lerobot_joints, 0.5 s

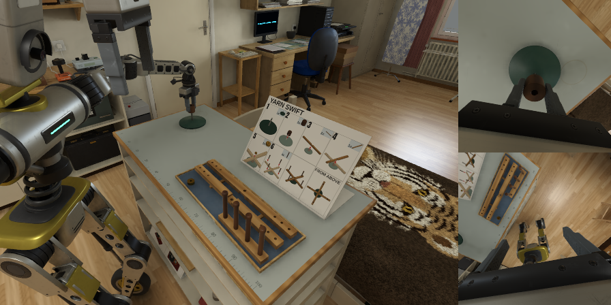R joints 149 17 -111 64 -39 115 -133, 386 -115 530, 0 0 -100, 0 -100 0, 110. L joints 113 93 -125 56 -84 80 -62, 272 706 91, 0 0 -100, 42 91 0, 39. Torso joints 425. Base. Camera 574 -520 661, -7 82 -57, 100 8 0
{"right_j1.pos": 149.4, "right_j2.pos": 17.4, "right_j3.pos": -110.8, "right_j4.pos": 63.5, "right_j5.pos": -38.7, "right_j6.pos": 114.8, "right_j7.pos": -132.9, "right_grip.pos": 100, "left_j1.pos": 113.4, "left_j2.pos": 92.6, "left_j3.pos": -125.0, "left_j4.pos": 56.0, "left_j5.pos": -84.3, "left_j6.pos": 80.0, "left_j7.pos": -61.7, "left_grip.pos": 35, "t1.pos": 424.6, "forward.pos": 0.0, "left.pos": 0.0, "turn_left.pos": 0.0}

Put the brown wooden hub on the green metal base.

{"right_j1.pos": 149.4, "right_j2.pos": 17.4, "right_j3.pos": -110.8, "right_j4.pos": 63.5, "right_j5.pos": -38.7, "right_j6.pos": 114.8, "right_j7.pos": -132.9, "right_grip.pos": 100, "left_j1.pos": 112.3, "left_j2.pos": 92.1, "left_j3.pos": -126.0, "left_j4.pos": 55.6, "left_j5.pos": -82.8, "left_j6.pos": 78.4, "left_j7.pos": -62.0, "left_grip.pos": 0, "t1.pos": 424.5, "forward.pos": 0.0, "left.pos": 0.0, "turn_left.pos": 0.0}
